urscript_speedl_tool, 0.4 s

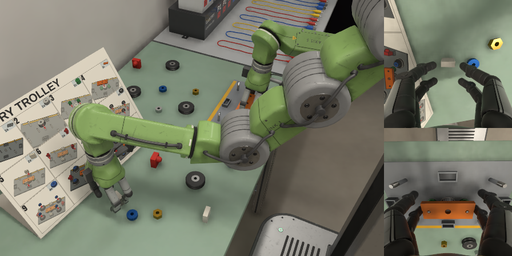R 199 750 885, -6 100 3, -42 1 -91, 116, tips 18 -66 147, 18 66 147, -18 59 148, -18 -60 148. L -198 742 524, 1 100 0, 72 0 -70, 44, tips 18 30 147, 18 -30 147, -18 -30 146, -18 30 146. Base. Camera 785, 0 69 72, 100 0 0

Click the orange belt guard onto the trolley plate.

speedl(in_tool([-0.011, -0.009, -0.056, 0.00, 0.00, 0.00]), a=5) # right
rq_move(13) # right
set_thumb([0.000, 0.000, 0.000]) # right
set_index([0.000, 0.000, 0.000]) # right
set_middle([0.000, 0.018, 0.004]) # right
set_ring([0.000, -0.018, 0.004]) # right
speedl(in_tool([0.001, -0.002, 0.036, 0.00, 0.00, 0.00]), a=5) # left
rq_move(211) # left
set_thumb([0.000, -0.032, 0.000]) # left
set_index([0.000, 0.031, 0.000]) # left
set_middle([0.000, 0.031, 0.000]) # left
set_ring([0.000, -0.031, 0.001]) # left
set_base([0.000, 0.000, 0.000])
